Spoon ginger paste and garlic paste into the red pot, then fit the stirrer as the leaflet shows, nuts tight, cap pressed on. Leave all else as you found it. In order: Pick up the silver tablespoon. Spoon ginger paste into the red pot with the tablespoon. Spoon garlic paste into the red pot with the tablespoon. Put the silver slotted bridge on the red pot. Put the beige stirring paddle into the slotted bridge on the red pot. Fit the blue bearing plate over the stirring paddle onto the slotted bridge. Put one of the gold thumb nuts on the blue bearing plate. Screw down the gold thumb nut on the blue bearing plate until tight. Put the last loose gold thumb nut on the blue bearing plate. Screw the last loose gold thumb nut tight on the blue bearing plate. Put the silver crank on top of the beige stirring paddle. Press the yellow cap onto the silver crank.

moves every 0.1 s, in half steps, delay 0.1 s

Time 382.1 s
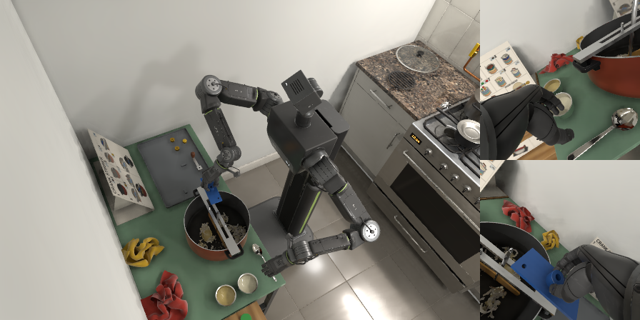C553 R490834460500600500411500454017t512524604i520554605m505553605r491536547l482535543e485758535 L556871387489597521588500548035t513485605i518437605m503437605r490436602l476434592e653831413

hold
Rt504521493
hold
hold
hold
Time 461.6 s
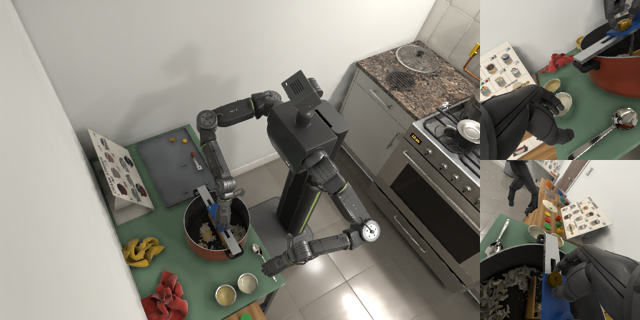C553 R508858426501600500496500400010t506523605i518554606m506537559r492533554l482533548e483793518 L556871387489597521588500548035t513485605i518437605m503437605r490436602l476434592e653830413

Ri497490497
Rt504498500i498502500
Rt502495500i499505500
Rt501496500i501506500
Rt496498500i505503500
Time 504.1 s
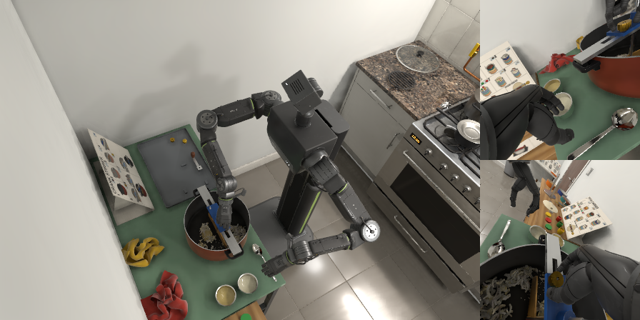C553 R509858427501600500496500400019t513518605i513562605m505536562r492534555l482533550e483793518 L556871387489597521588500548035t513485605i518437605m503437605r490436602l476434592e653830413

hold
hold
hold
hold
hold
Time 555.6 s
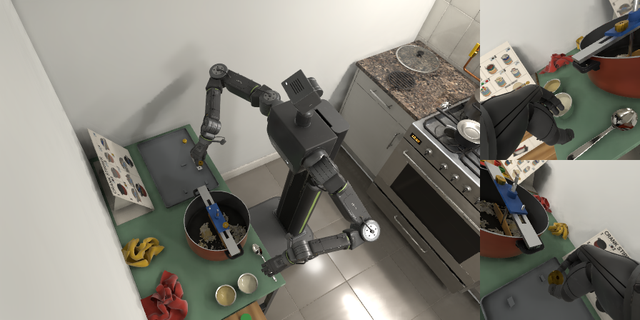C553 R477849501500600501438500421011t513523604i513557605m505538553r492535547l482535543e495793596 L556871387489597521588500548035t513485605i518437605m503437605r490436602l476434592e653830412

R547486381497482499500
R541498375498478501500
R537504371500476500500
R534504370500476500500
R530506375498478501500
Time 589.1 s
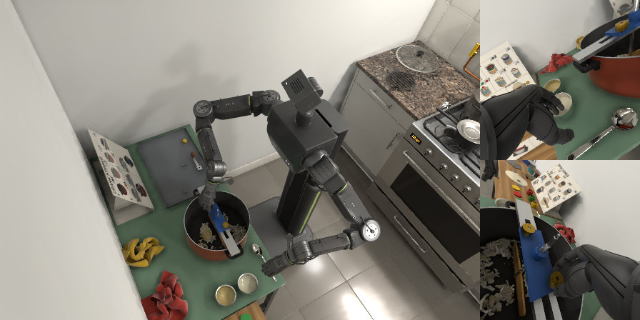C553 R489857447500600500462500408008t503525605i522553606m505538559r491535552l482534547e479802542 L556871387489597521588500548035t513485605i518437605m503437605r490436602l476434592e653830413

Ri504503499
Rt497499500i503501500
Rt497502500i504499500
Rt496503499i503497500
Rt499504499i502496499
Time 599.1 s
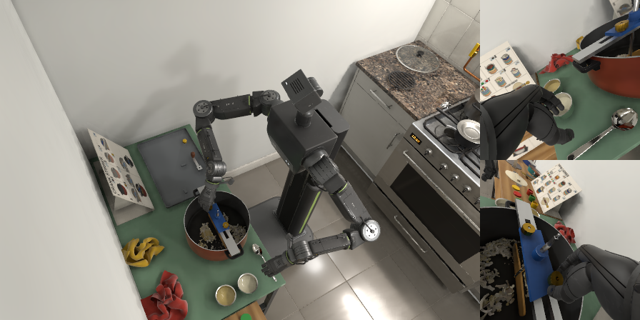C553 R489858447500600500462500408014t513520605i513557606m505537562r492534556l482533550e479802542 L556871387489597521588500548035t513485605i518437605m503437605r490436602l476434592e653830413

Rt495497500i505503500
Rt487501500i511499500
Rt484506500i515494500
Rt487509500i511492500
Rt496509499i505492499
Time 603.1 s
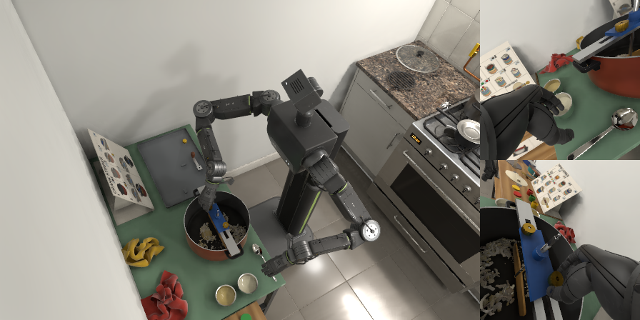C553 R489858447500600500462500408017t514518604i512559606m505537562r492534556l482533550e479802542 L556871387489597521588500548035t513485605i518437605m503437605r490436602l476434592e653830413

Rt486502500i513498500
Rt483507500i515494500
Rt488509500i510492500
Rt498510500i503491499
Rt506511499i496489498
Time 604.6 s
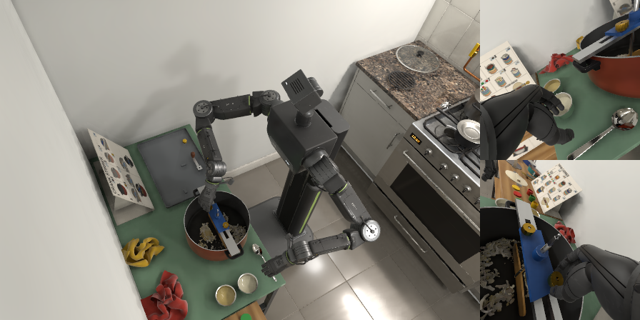C553 R489858447500600500462500408011t509522605i515555606m505537562r492534556l482533550e479802542 L556871387489597521588500548035t513485605i518437605m503437605r490436602l476434592e653830413

Rt504498500i498502500
Rt502495500i499505500
Rt501494500
Rt496496500i504503500
Rt488500500i510500500
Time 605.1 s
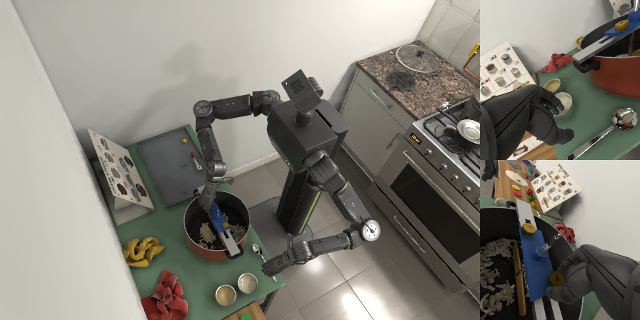C553 R489858447500600500462500408018t514517605i512560606m505537562r492534556l482533550e479802542 L556871387489597521588500548035t513485605i518437605m503437605r490436602l476434592e653830413

Rt484505500i515495500
Rt486508499i513493499
Rt494509499i506492499
Rt502510500i498490499
Rt508511500i494489498
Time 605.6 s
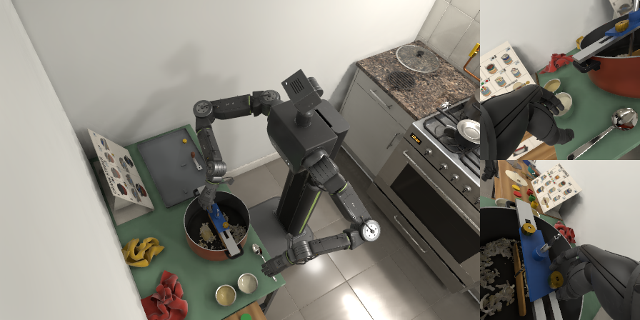C553 R489858447500600500462500408008t497524604i528552605m505537562r492534556l482533550e479802542 L556871387489597521588500548035t513485605i518437605m503437605r490436602l476434592e653830413

Rt509507500i494491498
Rt509505500i495493498
Rt509505499i495494497
Rt509505499i494494497
Rt510505498i493494497
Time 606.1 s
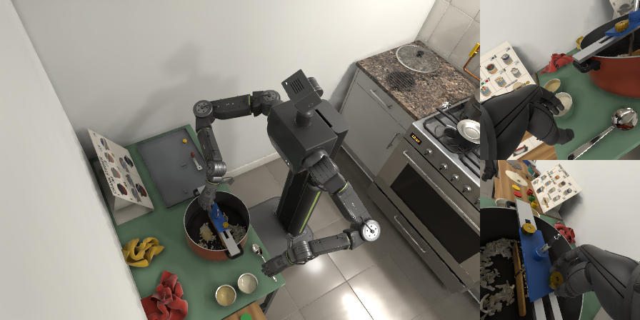C553 R489858447500600500462500408005t502526605i525551606m505537562r492534556l482533550e479802542 L556871387489597521588500548035t513485605i518437605m503437605r490436602l476434592e653830413

Rt510506498i492494497
Rt511507497i493493497
Rt510508497i494492497
Rt509509498
Rt504499500i497501500
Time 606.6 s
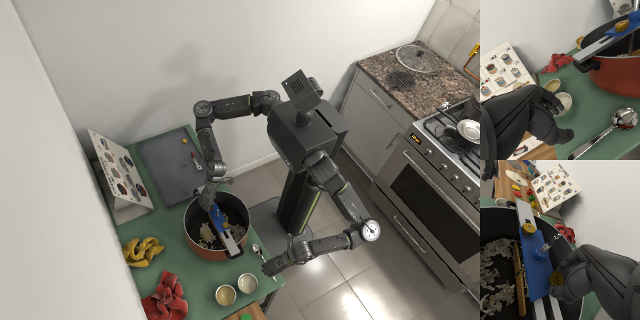C553 R489858447500600500462500408011t511522604i514555605m505537562r492534556l482533550e479802542 L556871387489597521588500548035t513485605i518437605m503437605r490436602l476434592e653830413

Rt502496500i499504500
R502498503t501495500i499505500
Rt498496500i501504500
Rt491498500i507501500
Rt485503500i513497500
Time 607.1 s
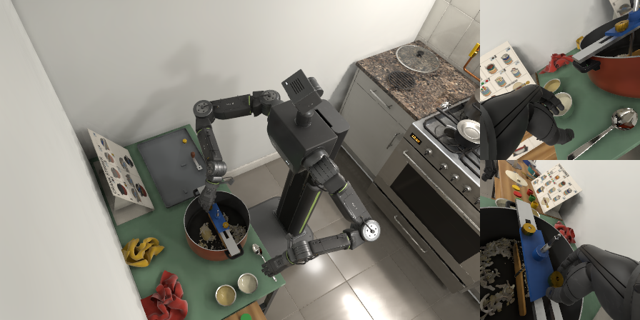C553 R489858448500600500462500408019t513517605i513560605m505537562r492534556l482533550e479802542 L557871387489597521588500548035t513485605i518437605m503437605r490436602l476434592e653830413

Rt484507500i515493500
Rt490509500i509492500
Rt499510500i501491499
Rt507511499i495489498
Rt509511499i493489497
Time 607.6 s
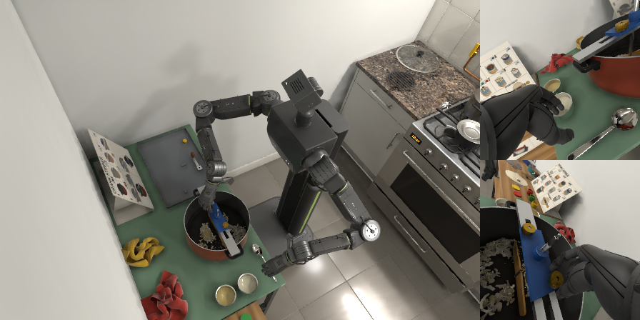C553 R489858447500600500462500408005t497526605i527551605m505537562r492534556l482533550e479802542 L556871387489597521588500548035t513485605i518437605m503437605r490436602l476434592e653830413

Rt509505500i495492498
Rt509504500i495493498
Rt509504499i494494497
Rt510505499i493494497
Rt511505498i493493497
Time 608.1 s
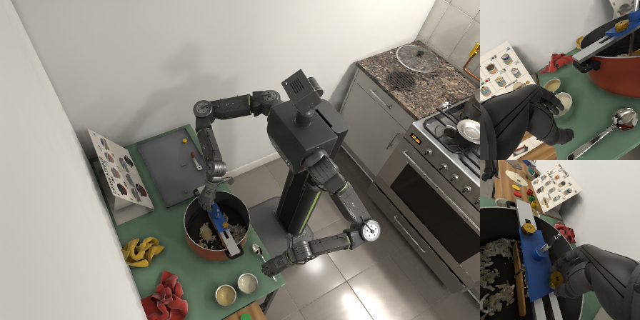C553 R489858447500600500462500408006t502526605i524552606m505537562r492534556l482533550e479802542 L556871387489597521588500548035t513485605i518437605m503437605r490436602l476434592e653830413

Rt511506498i493493497
Rt511508497i494492497
Ri495491497
Rt507510498
Rt503497500i498502500
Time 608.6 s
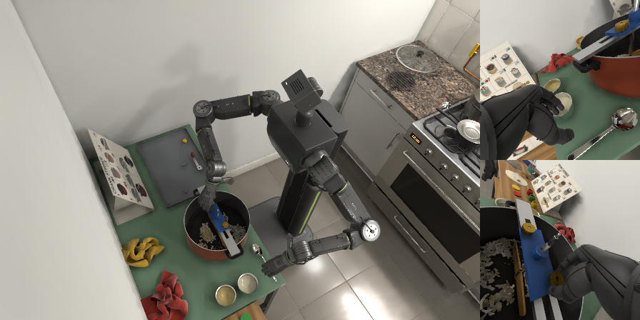C553 R489858447500600500462500408011t512522604i513555605m505537562r492534556l482533550e479802542 L556871387489597521588500548035t513485605i518437605m503437605r490436602l476434592e653830413

Rt502494500i499505500
Rt500494500
Rt494497500i505503500
Rt487501500i511499500
Rt483506500i515494500
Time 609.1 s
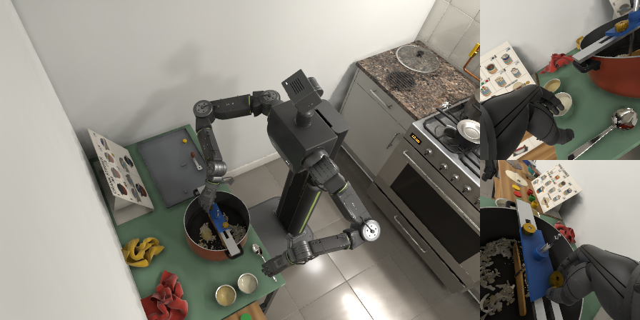C553 R489858448500600500462500408019t511516605i515560606m505537562r492534556l482533550e479802542 L557871387489597521588500548035t513485605i518437605m503437605r490436602l476434592e653830413

Rt487508500i511492500
Rt496509500i505492500
Rt504511500i497490499
Rt509512499i494489497
Rt509507500i494492498
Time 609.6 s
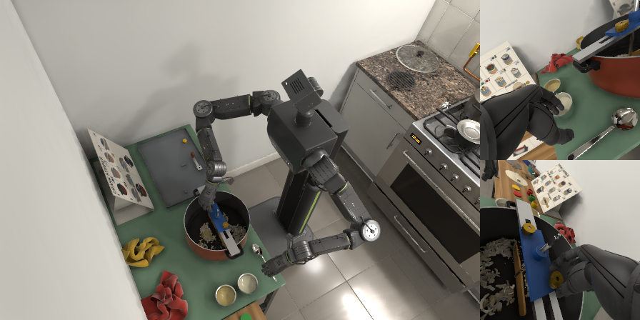C553 R489858447500600500462500408004t499527605i527550606m505537562r492534556l482533550e479802542 L556871387489597521588500548035t513485605i518437605m503437605r490436602l476434592e653830413

hold
Rt509504499i494494497
Rt510505499i494493497
Rt510505498i493493497
Rt510506498i493493497
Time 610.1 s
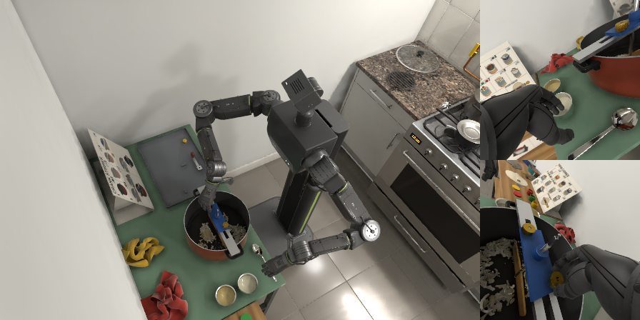C553 R489858447500600500462500408007t503525605i523553606m505537562r492534556l482533550e479802542 L556871387489597521588500548035t513485605i518437605m503437605r490436602l476434592e653830413

Rt510507497i493492497
Rt510509497i495491497
hold
Rt504498500i498501500
Rt501495500i498504500
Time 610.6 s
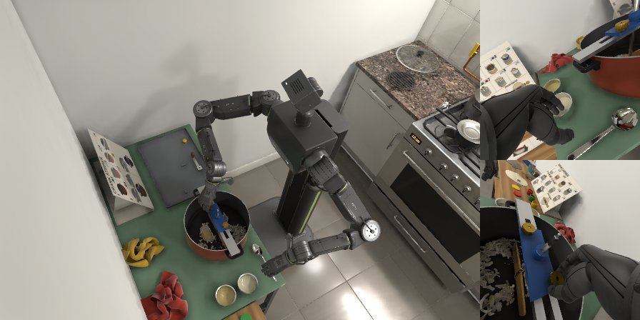C553 R489858447500600500462500408011t513522605i513555606m505537562r492534556l482533550e479802542 L556871387489597521588500548035t513485605i518437605m503437605r490436602l476434592e653830413

Rt501494500i499505500
Rt497496500i502504500
Rt490499500i509501500
R499500503t485504500i514496500
Rt485508500i514493500
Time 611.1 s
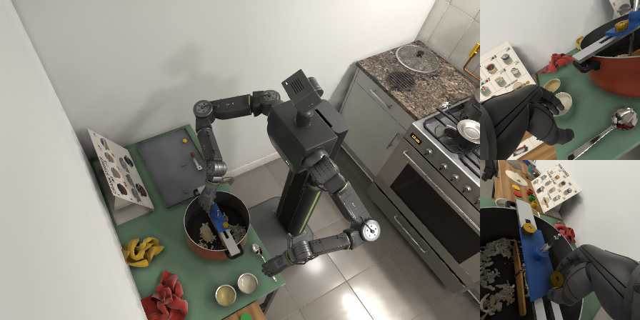C553 R489858448500600500462500408019t508516605i518560606m505537562r492534556l482533550e479802542 L556871387489597521588500548035t513485605i518437605m503437605r490436602l476434592e653830413

Rt492509500i507492500
Rt501510500i500490499
Rt507511499i494489497
Rt508510499i493489497
Rt508505500i494492498
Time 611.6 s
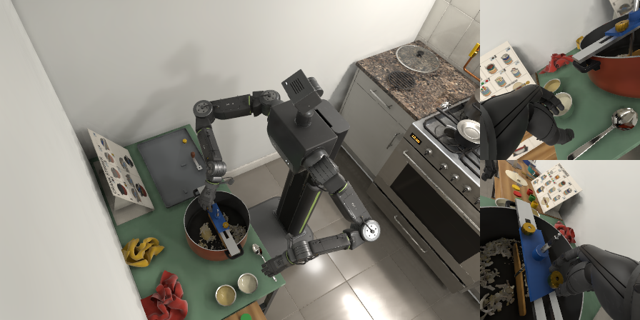C553 R489858447500600500462500408003t499528605i526550606m505537562r492534556l482533550e479802542 L556871387489597521588500548035t513485605i518437605m503437605r490436602l476434592e653830413

Rt508504500i495493498
Rt509504499i495493497
Rt509504499i495493497
Rt509505499i494493497
Rt509505499i494493497
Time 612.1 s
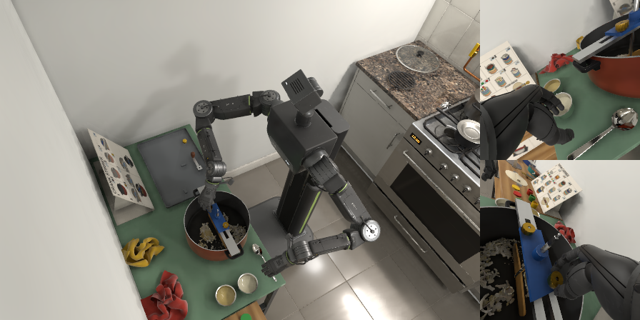C553 R489858447500600500462500408006t503526604i523552606m505537562r492534556l482533550e479802542 L556871387489597521588500548035t513485605i518437605m503437605r490436602l476434592e653830413

Rt509506498
Rt509507498i496492497
Ri497491497
Rt501496500i499503500
Rt499494500i501505500
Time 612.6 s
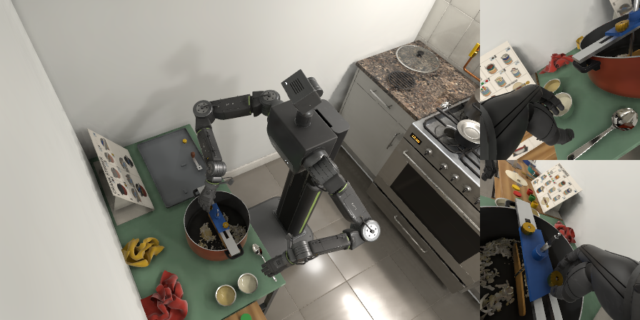C553 R489858447500600500462500408010t508523604i517555606m505537562r492534556l482533550e479802542 L556871387489597521588500548035t513485605i518437605m503437605r490436602l476434592e653830413

Rt497494500i502504500
Rt494498500i505501500
Rt491503500i509497500
Rt490506500i510494500
Rt493507500i506493500
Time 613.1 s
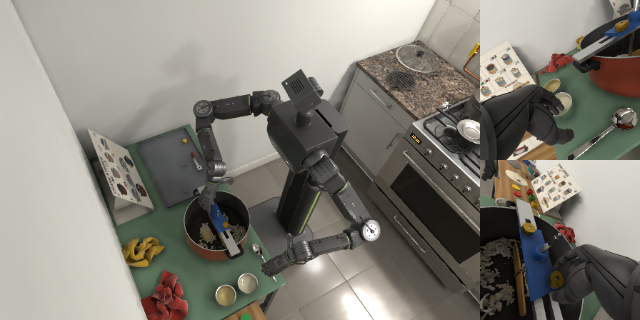C553 R489858448500600500462500408015t501519605i525558606m505537562r492534556l482533550e479802542 L556871387489597521588500548035t513485605i518437605m503437605r490436602l476434592e653830413

Rt499508500i500492499
Rt506510500i495490498
Rt509511499i493489497
Rt509506500i494492498
Ri495493498
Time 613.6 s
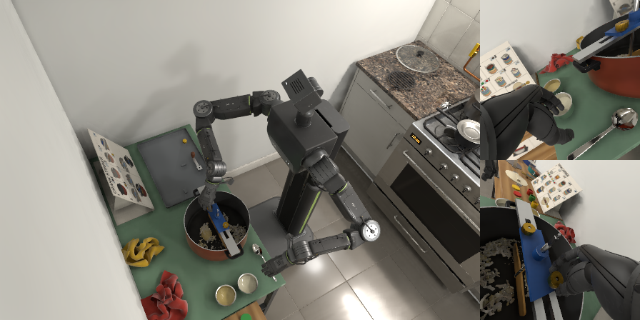C553 R489858447500600500462500408002t499528604i526550606m505537562r492534556l482533550e479802542 L556871387489597521588500548035t513485605i518437605m503437605r490436602l476434592e653830413

Rt508504500
hold
Ri496493497
Rt507505499
Ri495493497
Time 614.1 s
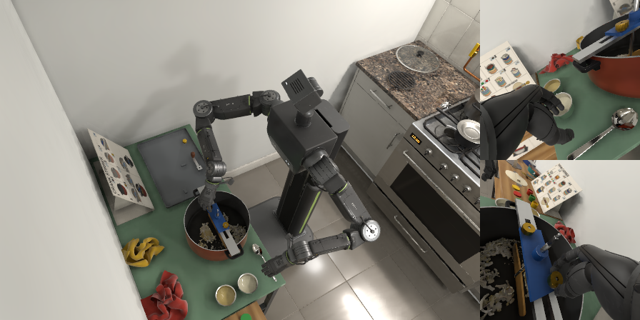C553 R489858447500600500462500408005t501526605i525551606m505537562r492534556l482533550e479802542 L556871387489597521588500548035t513485605i518437605m503437605r490436602l476434592e653830413

Rt508506499
hold
Rt504507499i498492497
Rt499502500i500497499
Rt496497500i503503500
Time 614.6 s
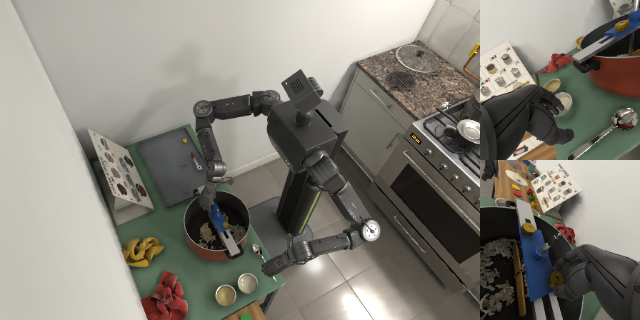C553 R489858447500600500462500408007t503525604i523552606m505537562r492534556l482533550e479802542 L556871387489597521588500548035t513485605i518437605m503437605r490436602l476434592e653830413

Rt496495500i502504500
Rt501494500i499505500
Rt507494500i493506500
Rt511495500i489505500
Rt501500500i499500500
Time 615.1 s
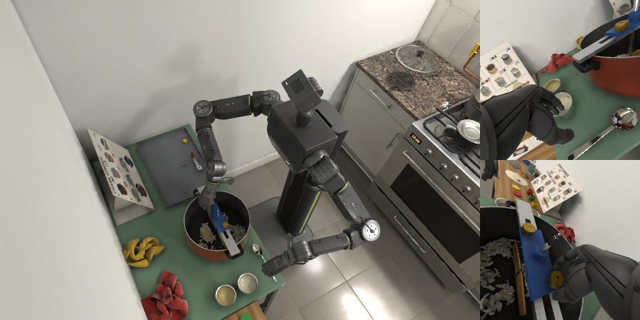C553 R489858448500600500462500408016t504519605i521559606m505537562r492534556l482533550e479802542 L556871387489597521588500548035t513485605i518437605m503437605r490436602l476434592e653830413

Rt500501500i499500500
Rt505499500i496502500
hold
hold
Ri498500500
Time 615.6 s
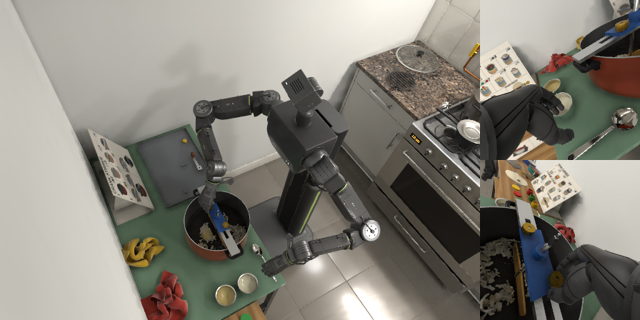C553 R489858448500600500462500408020t511517605i514562606m505537562r492534556l482533550e479802542 L556871387489597521588500548035t513485605i518437605m503437605r490436602l476434592e653830413

hold
hold
hold
hold
hold
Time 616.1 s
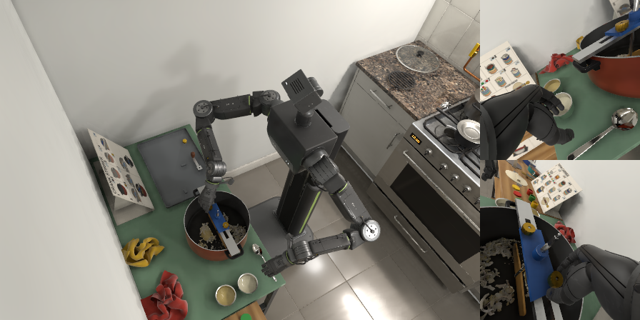C553 R489858448500600500462500408020t512516605i513562606m505537562r492534556l482533550e479802542 L556871387489597521588500548035t513485605i518437605m503437605r490436602l476434592e653830413

Rt500505500i500494500
Rt500506500i500493500
Rt500506500i500493500
Rt500505500i500495500
Rt501504499i501494498l500500499
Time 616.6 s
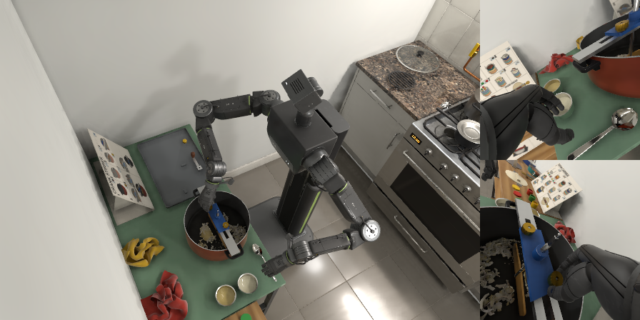C553 R489858448500600500462500408014t512520605i513557606m505536562r492534556l482533550e479802542 L556871387489597521588500548035t513485605i518437605m503437605r490436602l476434592e653830413

Rt501509498i501489497m500500498r500500498l500500498
Rt501510497m500500497
Rt501511497i501489497r500500497l500500498
Ri502489497m500500497l501500498
Rt501510498m500500497r500500498
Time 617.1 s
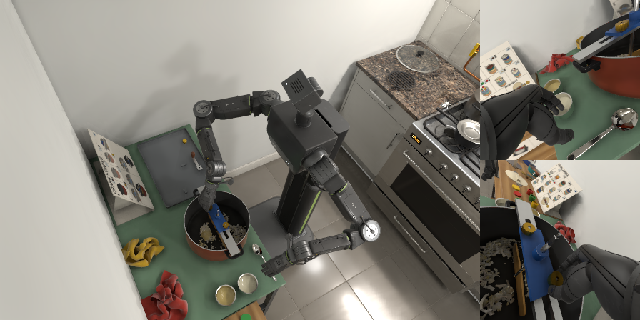C553 R489858447500600500462500408012t512521604i512556606m506537560r492534553l482533548e479802542 L556871387489597521588500548035t513485605i518437605m503437605r490436602l476434592e653830413

Rr500500498l500500498
Rm500500497r500500498l500500498
hold
Rm500500498r500500498l500500498
Rm500500498r500500498
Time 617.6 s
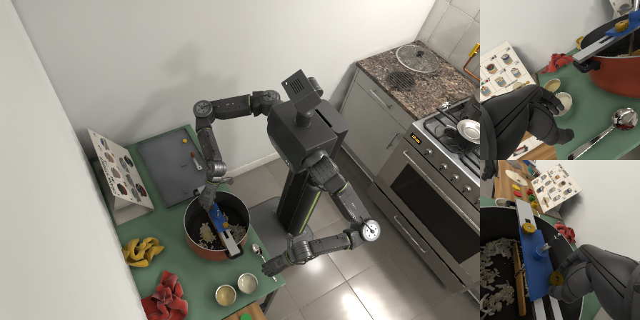C553 R489858447500600500462500408012t512521605i513556606m506537555r492534550l482533545e479802542 L556871387489597521588500548035t513485605i518437605m503437605r490436602l476434592e653830413

hold
hold
Rm500501499r500501499l500501499
hold
hold
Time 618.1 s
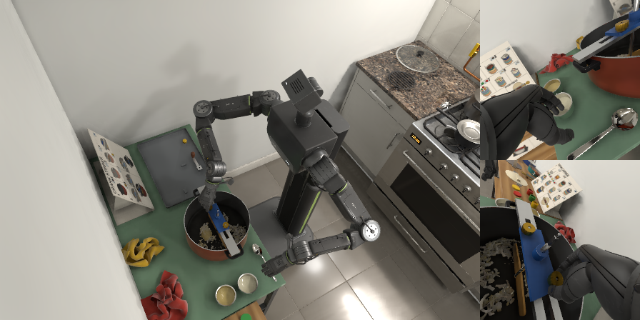C553 R489858447500600500462500408013t512521605i513556606m506537553r492534548l482534544e479802542 L556871387489597521588500548035t513485605i518437605m503437605r490436602l476434592e653830413

Rt501507498i501493498m500500501r500500501l500500501
Rt500498500i500502500m500499502r500499502l500499502
Rt499495500i501505500m500499503r500499503
Rt495496500i505503500l500499502
Rt489500500i510499500m500500502r500500502
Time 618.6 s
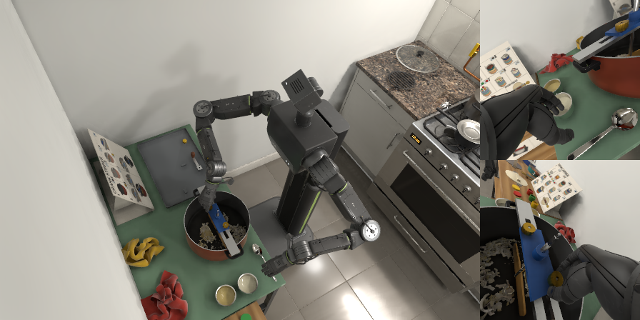C553 R489858448500600500462500408017t512518605i513559606m506537555r492533550l482533545e479802542 L556871387489597521588500548035t513485605i518437605m503437605r490436602l476434592e653830413

Rt486505500i514495500
Rt488508500i511493500m500500502r500500501l501500501
Rt495509500i504492500r500500501
Rt504510500i497490499r500500501
Rt509511499i493489497r500500501l500500501
